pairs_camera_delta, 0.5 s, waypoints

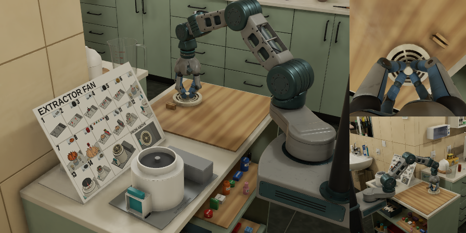R 53 -98 1768, 2 88 48, -74 -31 60, 18, tips 0 -19 157, 21 0 157, 0 19 157, -17 0 155. Base. Camera 797, -1 -88 -47

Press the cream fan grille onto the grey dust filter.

position x=+0 y=-25 z=-13 grip=-15 thumb thumb_x=+0 thumb_y=+7 thumb_z=-3 index index_x=-12 index_y=+0 index_z=-5 middle middle_x=+0 middle_y=-12 middle_z=-6 ring ring_x=+6 ring_y=+0 ring_z=-3 | base forward=+0 left=+0 turn_left=+0.0
